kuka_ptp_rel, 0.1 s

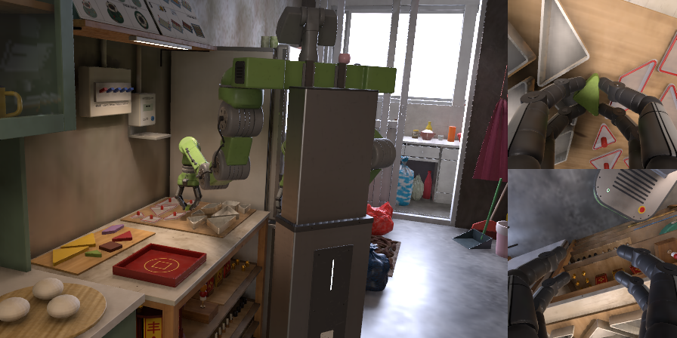R joints -12 -54 76 95 71 -160 -35, 326 -146 109, 0 0 -100, -46 89 0, 60, tips 18 -38 147, 18 37 147, -18 37 147, -18 -38 147. L joints -1 22 32 54 127 137 8, 600 187 70, -1 1 -100, 53 85 0, 12, tips 18 13 146, 18 -16 146, -18 -15 146, -18 15 146. Torso joints 690. Base. Camera -1151 760 616, 88 -44 -20, -44 -90 5

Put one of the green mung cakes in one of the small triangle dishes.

R: PTP_REL {A1 -0.03, A2 -0.06, A3 0.01, A4 0.05, A5 -0.01, A6 0.00, A7 0.03}
R: GRIP(60.1)
L: PTP_REL {A1 -1.51, A2 3.82, A3 -2.61, A4 -2.79, A5 2.02, A6 -2.73, A7 -0.46}
L: GRIP(0.0)
